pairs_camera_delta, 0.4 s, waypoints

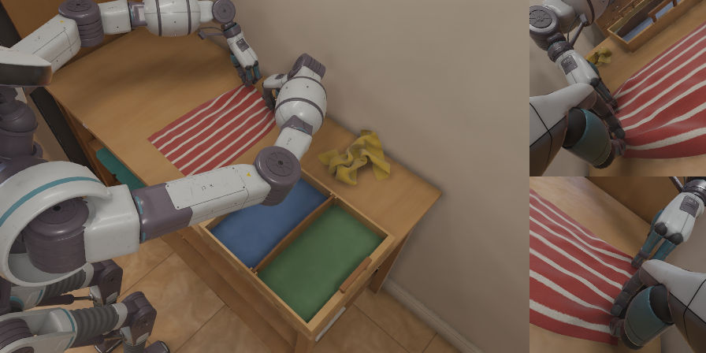R 38 -250 1536, 1 59 81, -71 -57 42, 4, tips 22 48 150, 29 71 152, 6 74 152. L -68 -354 1567, 4 56 83, -71 -57 42, 0, tips 23 -52 151, 30 -72 154, 6 -69 153. Base. Camera 1114, -1 -59 -81

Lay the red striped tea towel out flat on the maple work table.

R: position x=-2 y=-2 z=+2 rotation rx=-0.1 ry=+0.0 rz=+0.0 grip=-4 thumb thumb_x=+2 thumb_y=+15 thumb_z=-4 index index_x=+0 index_y=-9 index_z=-3 middle middle_x=+0 middle_y=-6 middle_z=-1 | L: position x=+0 y=+0 z=+0 grip=+1 thumb thumb_x=+1 thumb_y=-15 thumb_z=-5 index index_x=+0 index_y=+14 index_z=-5 middle middle_x=+0 middle_y=+4 middle_z=-2 | base forward=-1 left=+0 turn_left=+0.0
